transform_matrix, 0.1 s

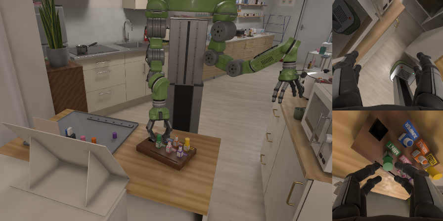R 595 -129 100, 17 4 -99, -22 97 1, 31, tips 18 -24 147, 18 24 147, -18 23 146, -18 -23 146. L 391 510 253, 15 15 -98, 46 -89 -6, 126, tips 18 74 147, 18 -74 147, -18 -74 147, -18 74 147. Base. Camera 1491 -75 672, -90 -3 -43, -5 100 4
right matrix: -0.961 -0.223 0.166 0.595 -0.219 0.975 0.044 -0.129 -0.172 0.006 -0.985 0.100; gripper: 0.031; thumb: 0.018 -0.024 0.147; index: 0.018 0.024 0.147; middle: -0.018 0.023 0.146; ring: -0.018 -0.023 0.146
left matrix: 0.877 0.458 0.148 0.391 0.439 -0.887 0.145 0.510 0.198 -0.062 -0.978 0.253; gripper: 0.126; thumb: 0.018 0.074 0.147; index: 0.018 -0.074 0.147; middle: -0.018 -0.074 0.147; ring: -0.018 0.074 0.147
base: 0.000 0.000 0.000

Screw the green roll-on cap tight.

right matrix: -0.751 -0.648 0.130 0.591 -0.636 0.762 0.123 -0.122 -0.178 0.010 -0.984 0.101; index: 0.018 0.023 0.147; ring: -0.018 -0.022 0.146
left matrix: 0.877 0.458 0.148 0.391 0.438 -0.887 0.147 0.510 0.198 -0.064 -0.978 0.253
